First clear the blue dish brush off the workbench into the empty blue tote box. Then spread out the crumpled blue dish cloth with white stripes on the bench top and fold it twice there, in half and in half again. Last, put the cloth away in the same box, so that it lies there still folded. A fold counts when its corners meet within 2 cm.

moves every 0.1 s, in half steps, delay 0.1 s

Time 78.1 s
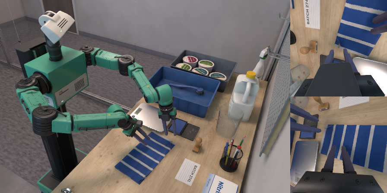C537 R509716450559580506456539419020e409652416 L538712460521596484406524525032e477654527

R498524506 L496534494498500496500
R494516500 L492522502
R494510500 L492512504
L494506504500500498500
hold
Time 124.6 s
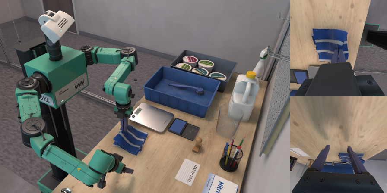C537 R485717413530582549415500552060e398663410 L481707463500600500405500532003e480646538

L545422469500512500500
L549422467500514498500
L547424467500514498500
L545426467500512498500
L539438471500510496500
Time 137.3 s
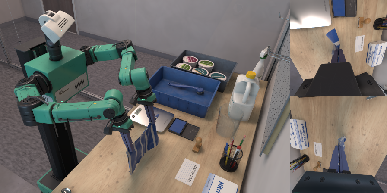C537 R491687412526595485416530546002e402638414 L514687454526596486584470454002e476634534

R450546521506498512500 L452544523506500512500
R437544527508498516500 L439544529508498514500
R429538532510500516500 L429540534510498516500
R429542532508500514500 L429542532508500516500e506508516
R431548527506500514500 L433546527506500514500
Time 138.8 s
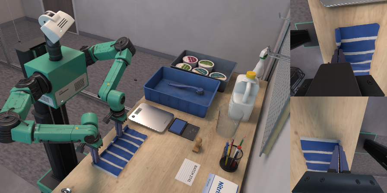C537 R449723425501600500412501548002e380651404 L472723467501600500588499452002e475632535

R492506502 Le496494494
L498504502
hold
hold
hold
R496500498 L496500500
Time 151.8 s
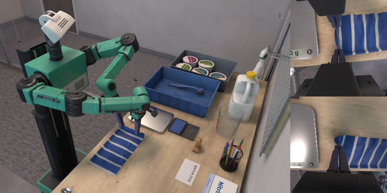C537 R495719468494600497453494412004e431653443 L475718479527594480452495412003e479635557

hold
hold
hold
hold
hold
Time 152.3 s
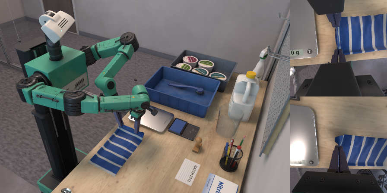C537 R495716467494600496453494412002e430651442 L475716478527594480452495412003e479634556

hold
hold
R496502500 L500502498
hold
hold
hold
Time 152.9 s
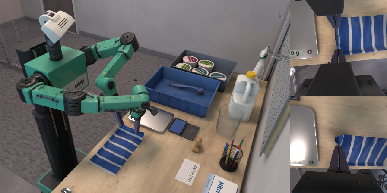C537 R495717467494600496453494412002e430651442 L475716478527594480452495412003e479634556

R490494492502500498500 L492496492
R486486482506500496500 L488486482498500500500
R477472464510500496500 L477472464e496484478
R469460449514500494500 L469460449498500502500e491476464
R463454441518500492500 L467454441496500502500e489478462
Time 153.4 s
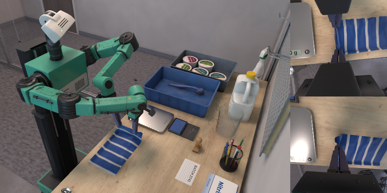C537 R492712462497600501453500412002e427649435 L472711473527594479453494412003e478632552

R463452441518500492500 L465452441e487482460
R465454443516500494500 L467454443496502502500e485484458
R465458443516500494500 L467460443496502502500
R465476439518500492500 L465476439494500502500
R463496437520500492500 L465496437
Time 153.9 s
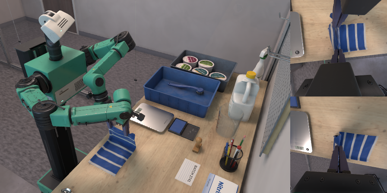C537 R483700446506598517453518413002e411647418 L463699457525594475452490413003e474626540

R465520441522500492500 L467520439496500502500
R469536447520500490500 L469538445494500502500
R471544451520500490500 L473546451494500502500
R471546453520500490500 L473546453494500502500
R471546451518500490500 L471546453494502502500e485526458
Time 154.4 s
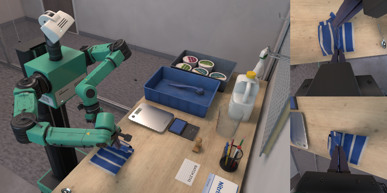C537 R475707431515593535456538419002e394654408 L455706442523593473453486413003e470630525

R471544453518500492500 L471546455494502502500
R479532464514500494500 L479536466
R488520480508500496500 L490522480496500500500
R492510492 L494510492
hold
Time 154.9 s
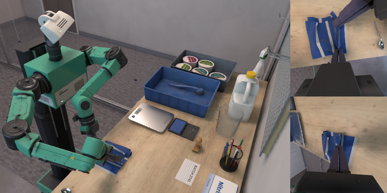C537 R470715422520587546459550424002e386661406 L450715433522593469453483414003e466636515

hold
R496500500500500498500
R498502500
R498502498504500498500 L498504498
R496502498510500496500 L496504496
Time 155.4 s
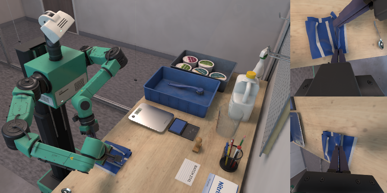C537 R470715422521587546459550424002e385661405 L450715433522593469453482414003e466636515

R494504494518500490500 L494506494502500498500
R492506490526500485500 L492506490
R490506488530500483500 L490506488502500498500
R492506490530500483500 L490508488
R492506490530502485500 L492508488502500500500
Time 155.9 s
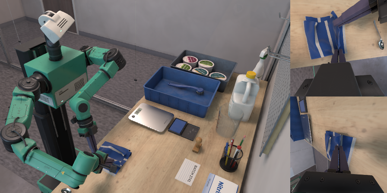C537 R469716420529573562466568436002e382665406 L449716430523593471453484413003e464637513

R492504488530502485500 L492506488502500500500
R492504490522500488500 L494504492
R494502496512500492500 L494504496502500498500
R496502500 L496504498
hold
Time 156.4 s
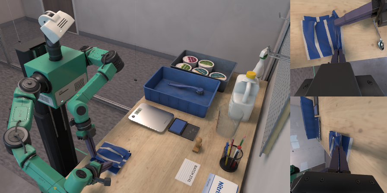C537 R468717417536556574473582450002e382671407 L448717428524593472452486413003e462639510

hold
hold
hold
R498500502502500500500
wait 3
R500496508496500500500 L500494506
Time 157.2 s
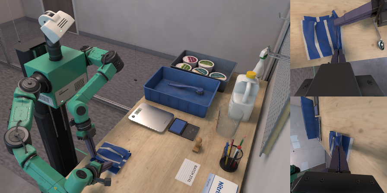C537 R468717417536556574473583451002e382671407 L448717428524593472452486413003e461639510

R504490518490500504500 L504486516
R513476532480500510500e514468494 L513474534
R521464546472500515500 L521462546502500500500
R525458553466500517500 L525456551e527466551
R525458553466500517500 L525458553504500498500
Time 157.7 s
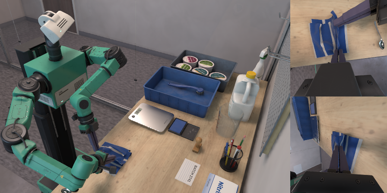C537 R472712424531568566468573440002e382665406 L451711435524593472452486413003e466635516

R523458552466500517500 L525458553
R523458552468500517500 L525458551504498500500
R525464553466500519500 L527462555504498500500
R527474557464500519500 L529474557504500498500
R527498559468500517500 L529498561506500496500e515492556
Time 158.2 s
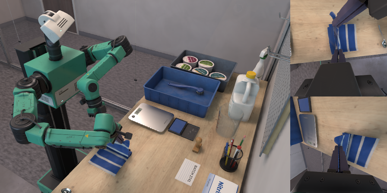C537 R480700439518589541458545421002e396653408 L459700449524593474453488413003e472627532

R527522561472500515500 L529522561508500496500e513500548
R525538557474500513500 L527538555510500496500
R525546553476500511500 L527548553510500496500
R525550553478500508500 L527552553508500496500
R525550553480500508500 L525552553506500496500
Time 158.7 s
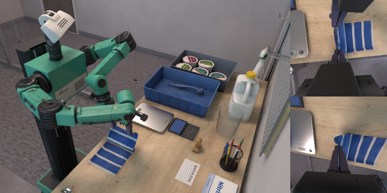C537 R488706455504599516453516413002e416648422 L468705465527594479452495413003e476628544

R523548552482500508500 L521550552506498498500
R519546546486500506500 L519546546504498498500e509516532
R515542538492500502500 L517542538504500498500
R511536528 L513538530
R504526518 L508528518
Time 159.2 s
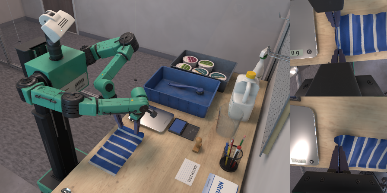C537 R495717467496600502453500412002e429652440 L474717478529594483452499412003e479633552

R500516510500500498526 L504516510500500500525
R498508504 L500508504
hold
hold
R494500500 L496500500
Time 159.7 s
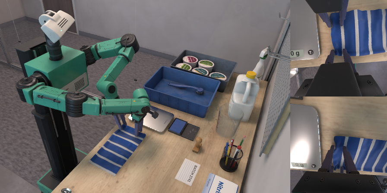C537 R497722471496600501452500412028e431654444 L477722481529594484452500412028e480635555

R496496502 L498496502
R496490502500502500500 L500492504500502500500
R488480494500508500500 L500480506502510502500
R478470480498516498503 L500468506504520504504
R463464455498526496500 L494464498506532508500
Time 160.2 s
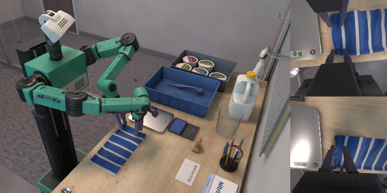C537 R497721471496600502451500413028e431653443 L477721482529594484451500413028e479634557

R449466435498534498506 L488466490508542510506
R442468427498538498500 L486468486510546510500
R440472427498540498500 L488470488512548510500e494486500
R437482437500548500500 L490480492512550506500e496490494
R435492447500556502500 L492490494512554502500e502502492
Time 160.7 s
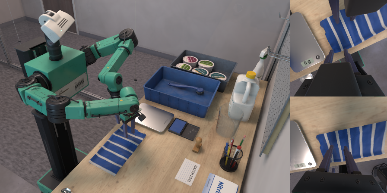C537 R485711455501600500426500433034e418646424 L475710481513598483421500439034e477630561

R433496453500560502500 L494498498512556502500e504506490
R431498453500560502500 L496500498510556502500
R429500453500560502500 L496500496510556500500
R429500453500562502500 L494500496512556500500
R431500451500562502500e441494475 L494500496512556500500
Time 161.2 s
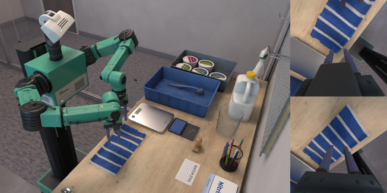C537 R468709442501600500402501481034e400644411 L475709480504599488401502487034e478630558

R431500451502560504500 L496500496510556500500
R431500453502560502500 L496500498510556500500
R435500457500558502500 L496500498510552500500e502504478
R449500467500544502500 L496500498508538500500
R468502479500526502500 L498500500504524500500
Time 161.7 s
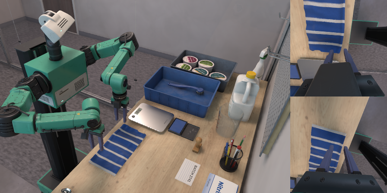C537 R450708431501600500407501536034e380644405 L474708479500600498408501538034e478632553

R486502490500512502500 L498502500502510500500
R494502498
hold
hold
R496502498
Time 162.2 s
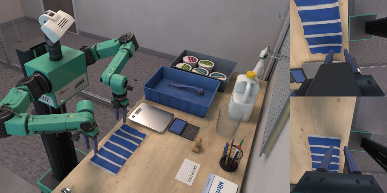C537 R446708428500600501412500548034e376645405 L474708479500600500412500548034e478632551

hold
R498502498
R498502496
hold
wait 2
R500534506498500496497 L492534498498500496497
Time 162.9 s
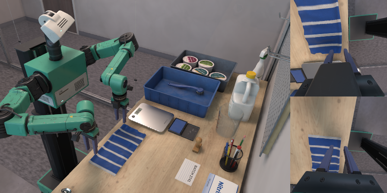C537 R446708428500600501412500547034e376645405 L474708479500600500412500547034e478632551

R504566512496500492500 L486566496496500492496
R504568512496500492500 L488568494e506520486
R502552506 L490554496498502496500
R498540502 L494540498
R496532500 L496532500
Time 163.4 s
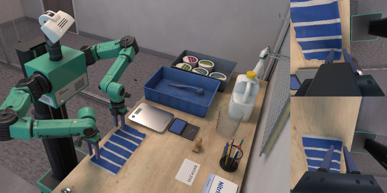C537 R448721430504600498412504547031e378649404 L472721478504600498412504548030e480636548

R496520500 L498518500
hold
R498508500500500500469 L496506500500500500470
hold
hold
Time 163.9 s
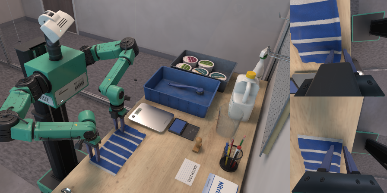C537 R448724430504600498412505547031e379650404 L472724478504600498412505548030e480638548

hold
hold
hold
R496504498 L500504498
R496496498 L498494498
R494478496502500502500 L496476496502498502500
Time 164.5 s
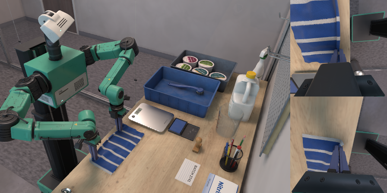C537 R448724430504600497412505547002e379650404 L472724479504600497412505548005e480638548

R490452496504500506500e504480502 L492452496504500504500
R486436498504500506500e506474504 L488436498504500506500
R482432500502500506500 L484432500
R476430503 L482430500502500504500
R470428501 L480428498e488470502
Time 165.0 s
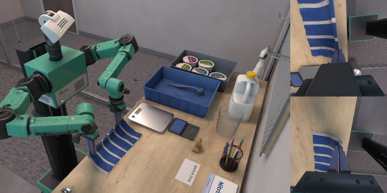C537 R446713429501600500412501548002e376646405 L471713478501600499412501548002e479633550

R466426499 L476424497
R464426501 L472424497
R468438501 L476438497
R478460500 L484460498
R490480500 L492480498
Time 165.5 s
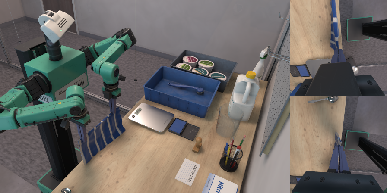C537 R438692430501600500412501548002e369642405 L465691478500600500412500548002e475625551

L496494498
hold
hold
R494502500
hold
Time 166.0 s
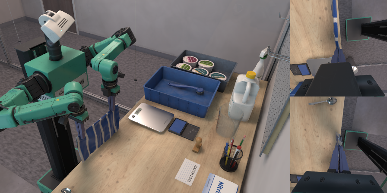C537 R437689430500600500412500548002e369642405 L464689477500600500412500548002e475624550

hold
hold
hold
hold
hold
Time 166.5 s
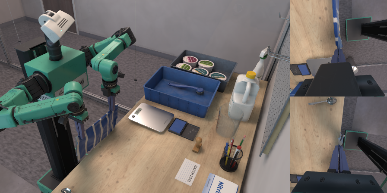C537 R437689430500600500412500548002e369642405 L464689477500600500412500548002e475624550

hold
hold
hold
hold
hold
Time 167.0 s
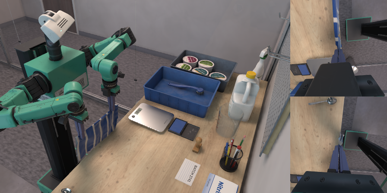C537 R437689430500600500412500548002e369642405 L464689477500600500412500548002e475624550

hold
hold
hold
hold
hold
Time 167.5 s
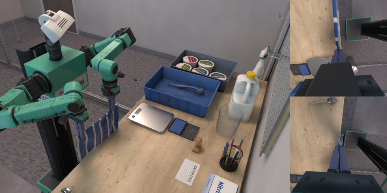C537 R437689430500600500412500548002e369642405 L464689477500600500412500548002e475624550

hold
hold
hold
hold
hold
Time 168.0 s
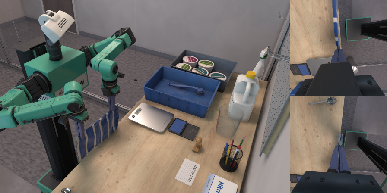C537 R437689430500600500412500548002e369642405 L464689477500600500412500548002e475624550

hold
hold
hold
hold
hold
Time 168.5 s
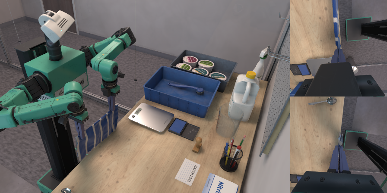C537 R437689430500600500412500548002e369642405 L464689477500600500412500548002e475624550

R504506494 L504506496
R514510490 L516510490
R532520481 L534520479
R547530473 L547530471e505516476
R553538469 L553536469
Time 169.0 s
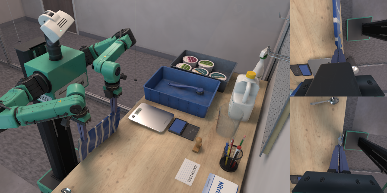C537 R441691428499600500412499548002e372642405 L468691475499600500412499548002e475626548

R553540469 L553538469
R549542471 L549542473
R547546473e550500509 L547546475
R545550473 L545550473
R545550473 L545552473
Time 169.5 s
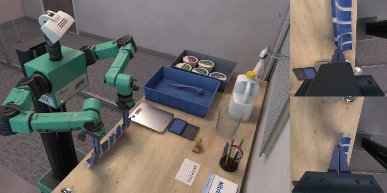C537 R455702420499600500412499547002e384642406 L483701467499600501412499548002e477632541

R539552475 L540552477
R536554479 L536552479e499530468
R534554481 L534552481
R532552481 L532550481
R528546483 L528546483
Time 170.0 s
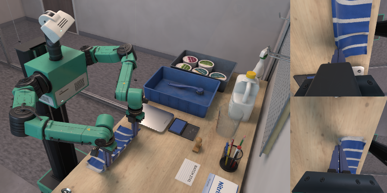C537 R467715414499600500412499548002e395647408 L494715461499600501412499548002e477641532

R524536485 L524536485
R516522490 L516524490
R508512494500500498522 L508512494500500498522
hold
R498504498
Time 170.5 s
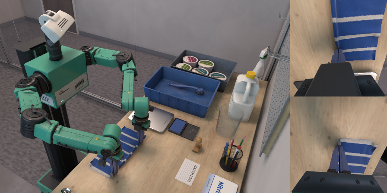C537 R473723411500600500412499548002e401651411 L501723458499600500412499548002e476647526

hold
R498498498 L498498500
R496478500 L496480500
R492458502500500500505 L492458504500500500505
R474446509 L478444514e502468518
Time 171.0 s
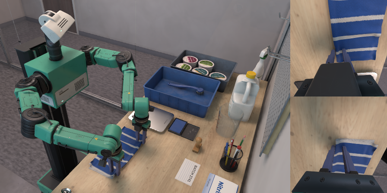C537 R474722410500600500412500547024e401650411 L501722457500600501412499548024e476647526

R456442515500500500510 L463440527500500500505e507460534
R444440517 L453438533e505458546
R444442517 L451442533e503464540
R464466511 L466466521
R486490504 L486490506
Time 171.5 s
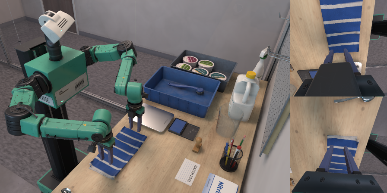C537 R465707414501600500412501547034e390644407 L493707463500600500412500548034e477636537

hold
hold
R496502498500492500500 L492502496498494500500
R496500498500482500500 L484500492496488500500
R500502496502462500500 L476498487492480500500
